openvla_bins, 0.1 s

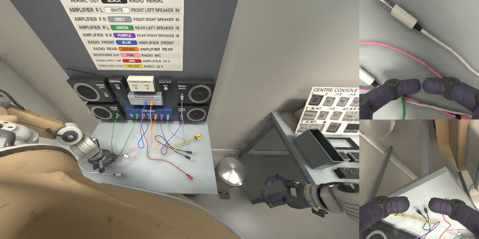R 327 269 481, -33 35 88, -66 58 -48, 20, tips 0 -19 130, 0 18 131. L -382 242 673, -4 58 81, -83 43 -35, 1, tips 0 12 129, 0 -6 128. Base. Head 26 50. Camera 713, 0 -64 -77

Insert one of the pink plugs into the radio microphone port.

128 128 128 128 128 128 41 128 128 128 128 128 128 117 127 128 128 111 107 43 128 128 127 128 128 128 128 128 128 128 128
